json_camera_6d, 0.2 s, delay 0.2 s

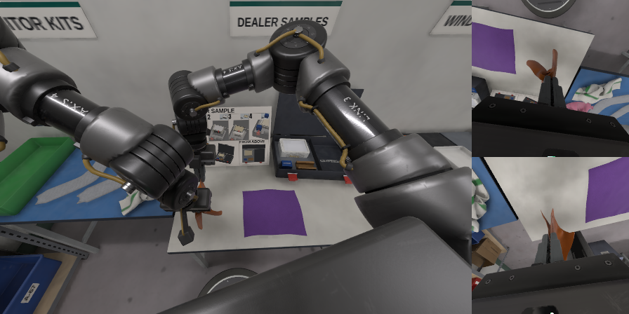R -119 70 543, 0 81 59, 100 0 1, 3. L -118 153 472, 0 50 87, -100 0 0, 2. Base. Head -17 48. Camera 670, 0 -67 -75
{"right": {"position": [-0.119, 0.070, 0.543], "rotation": [-0.009, -0.590, 0.807, 1.000, -0.002, 0.010], "gripper": 0.003}, "left": {"position": [-0.118, 0.153, 0.472], "rotation": [0.004, 0.868, -0.497, -1.000, 0.003, -0.005], "gripper": 0.002}, "base": [0.000, 0.000, 0.000], "head": [-0.298, 0.841]}

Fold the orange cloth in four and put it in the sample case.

{"right": {"position": [-0.117, 0.070, 0.543], "rotation": [-0.010, -0.591, 0.806, 1.000, -0.001, 0.011], "gripper": 0.001}, "left": {"position": [-0.118, 0.153, 0.472], "rotation": [0.004, 0.868, -0.497, -1.000, 0.002, -0.005], "gripper": 0.005}, "base": [0.000, 0.000, -0.077], "head": [-0.296, 0.841]}
